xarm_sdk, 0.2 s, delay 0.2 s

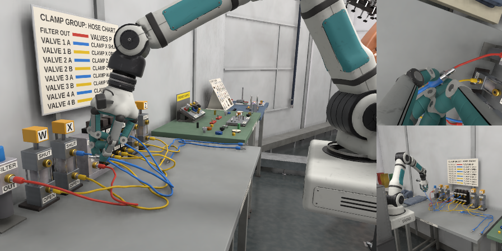R 587 329 194, 20 24 -95, 83 -56 3, 13, tips 0 -13 148, -20 6 93, 8 12 149, -9 13 149, 12 4 124. Base. Camera 159 806 393, 40 -89 -22, -91 -41 1
arm.set_servo_cartesian([586.8, 329.1, 193.7, 178.0, -17.8, 56.5])
arm.set_gripper_position(69)
arm.move_thumb(0.0, -13.2, 148.5)
arm.move_index(-20.1, 6.3, 93.0)
arm.move_middle(7.7, 12.3, 149.3)
arm.move_ring(-8.6, 13.0, 149.4)
arm.move_little(12.0, 3.8, 124.2)
base.move(0.0, 0.0, 0.0)

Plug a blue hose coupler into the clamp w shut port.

arm.set_servo_cartesian([609.7, 324.2, 183.2, 178.0, -16.5, 47.0])
arm.set_gripper_position(0)
arm.move_thumb(0.0, -8.5, 146.2)
arm.move_index(-20.0, 6.2, 93.4)
arm.move_middle(7.3, 9.1, 148.2)
arm.move_ring(-8.9, 10.2, 148.5)
arm.move_little(12.3, 3.8, 124.0)
